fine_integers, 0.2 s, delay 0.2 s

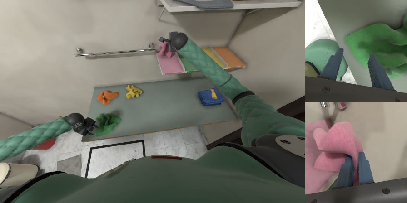R 885 -243 1247, 91 0 -42, 42 1 91, 10. L 460 387 848, 5 -6 -100, 85 -53 7, 46. Base. Head -9 54. Camera 134 -8 1603, 57 -9 -82, -15 -99 0
88502,-24348,124666,15170,15283,9696,973,46048,38697,84768,26819,14897,280,4630,0,0,0,-1506,9494

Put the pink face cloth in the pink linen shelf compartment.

83517,-24297,123341,15167,15219,9760,513,45998,38672,84812,26816,14894,291,4630,10,3,2,-1516,9474
